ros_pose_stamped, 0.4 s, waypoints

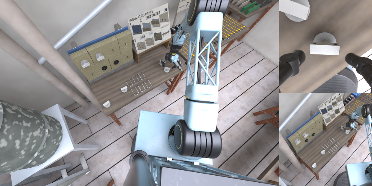R 761 27 75, 0 0 -100, -11 -99 0, 70, tips 0 -47 176, 30 125 157, 0 46 178, -30 124 157. Base. Camera -2 212 1015, 41 6 -91, 14 -99 0
pose: {position: {x: 0.7605, y: 0.0268, z: 0.0748}, orientation: {x: 0.999, y: -0.054, z: -0.001, w: 0.001}}
gripper: {position: 0.0695}
thumb: {thumb_x: 0.0000, thumb_y: -0.0471, thumb_z: 0.1758}
index: {index_x: 0.0303, index_y: 0.1247, index_z: 0.1569}
middle: {middle_x: 0.0000, middle_y: 0.0457, middle_z: 0.1779}
ring: {ring_x: -0.0303, ring_y: 0.1243, ring_z: 0.1570}
base: {forward: 0.0000, left: 0.0000, turn_left: 0.000}

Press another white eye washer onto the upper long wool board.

pose: {position: {x: 0.7625, y: 0.0271, z: 0.0408}, orientation: {x: 0.999, y: -0.054, z: 0.000, w: 0.001}}
gripper: {position: 0.0636}
thumb: {thumb_x: 0.0000, thumb_y: -0.0463, thumb_z: 0.1758}
index: {index_x: 0.0303, index_y: 0.1242, index_z: 0.1577}
middle: {middle_x: 0.0000, middle_y: 0.0433, middle_z: 0.1779}
ring: {ring_x: -0.0303, ring_y: 0.1253, ring_z: 0.1570}
base: {forward: -0.0004, left: 0.0001, turn_left: 0.000}
